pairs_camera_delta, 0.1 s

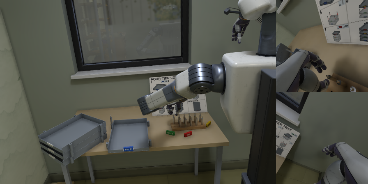R 587 -309 1247, 8 93 36, 15 -37 92, 96, tips 15 -12 123, 21 106 124, 4 106 125, -13 107 122, -28 104 102. L 241 143 1409, 4 92 39, 78 22 -59, 24, tips 15 -27 124, 24 -66 125, 6 -66 125, -10 -40 66, -21 -38 59. Base. Camera 761, -8 -93 -36

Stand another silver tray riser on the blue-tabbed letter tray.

R: position x=+0 y=+0 z=+0 | L: position x=+2 y=+9 z=+4 rotation rx=+0.0 ry=+0.0 rz=+0.0 grip=+1 thumb thumb_x=+0 thumb_y=+0 thumb_z=+0 index index_x=+0 index_y=-1 index_z=+0 middle middle_x=+0 middle_y=+0 middle_z=+0 ring ring_x=+0 ring_y=+0 ring_z=-1 little little_x=+0 little_y=+0 little_z=+0 | base forward=+0 left=+0 turn_left=+0.0
